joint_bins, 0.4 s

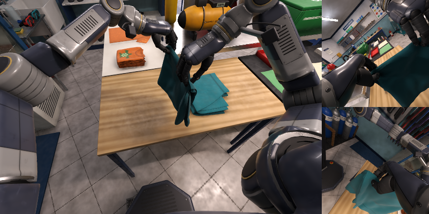R joints 54 84 -51 95 120 -101 -41, 384 -189 1156, 0 8 -100, -6 99 8, 2, tips 17 45 121, 21 62 125, 5 60 125, -13 58 122, -28 57 109. L joints 2 97 -82 42 135 -60 -54, 574 -167 1154, 2 -37 -93, -5 93 -37, 2, tips 18 -44 122, 22 -61 126, 4 -60 125, -13 -55 122, -27 -56 109. Torso joints 589. Base. Camera 94 -31 1443, 59 -12 -80, -22 -98 -1

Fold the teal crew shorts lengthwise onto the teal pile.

128 126 129 129 127 127 128 1 128 128 128 128 128 128 128 128 128 128 128 128 128 128 128 128 127 128 128 128 129 128 1 128 128 128 128 128 128 128 128 128 128 128 128 128 128 128 129 128 128 128
